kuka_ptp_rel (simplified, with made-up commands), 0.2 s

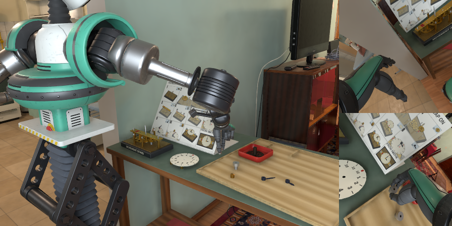R joints 50 61 -79 97 52 -33 23, 485 -247 889, 0 0 -100, 91 41 0, 16, tips 15 29 125, 24 61 126, 6 59 125, -10 43 56, -22 41 51. L joints -57 20 37 139 45 -54 -8, 229 381 942, 0 1 -100, -100 0 0, 96, tips 15 12 123, 21 -106 124, 4 -106 125, -13 -107 122, -28 -104 102. Torso joints 396. Base. Camera -470 -890 1390, 69 66 -29, 68 -73 -5

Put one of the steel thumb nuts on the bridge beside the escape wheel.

R: PTP_REL {A1 2.17, A2 -1.94, A3 -2.21, A4 4.53, A5 -3.39, A6 -2.88, A7 3.16}
R: GRIP(0.9)
L: PTP_REL {A1 0.02, A2 0.00, A3 0.00, A4 0.08, A5 -0.07, A6 -0.08, A7 0.08}
